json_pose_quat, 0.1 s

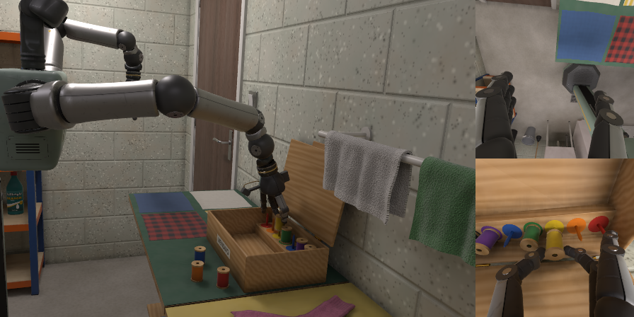R 754 -252 112, 35 0 -94, 1 100 0, 26, tips 0 -23 145, 23 83 143, 0 21 146, -23 82 143. L 374 422 342, 0 0 -100, 0 -100 0, 126, tips 0 76 145, 23 -74 147, 0 -74 147, -23 -74 147. Base. Camera 205 -1332 527, 34 92 -20, 94 -33 6
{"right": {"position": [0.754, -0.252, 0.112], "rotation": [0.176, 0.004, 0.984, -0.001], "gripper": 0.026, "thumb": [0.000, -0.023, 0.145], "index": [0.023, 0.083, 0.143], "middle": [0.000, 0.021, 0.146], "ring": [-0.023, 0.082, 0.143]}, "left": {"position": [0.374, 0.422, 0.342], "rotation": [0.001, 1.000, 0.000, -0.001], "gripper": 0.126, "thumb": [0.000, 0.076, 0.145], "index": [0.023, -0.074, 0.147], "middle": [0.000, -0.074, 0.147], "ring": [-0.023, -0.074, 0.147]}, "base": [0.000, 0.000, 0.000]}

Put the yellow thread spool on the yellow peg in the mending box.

{"right": {"gripper": 0.012, "thumb": [0.000, -0.020, 0.144], "index": [0.023, 0.085, 0.142], "middle": [0.000, 0.017, 0.145], "ring": [-0.023, 0.082, 0.144]}, "left": {"position": [0.375, 0.422, 0.342], "rotation": [0.001, 1.000, 0.000, 0.000]}}
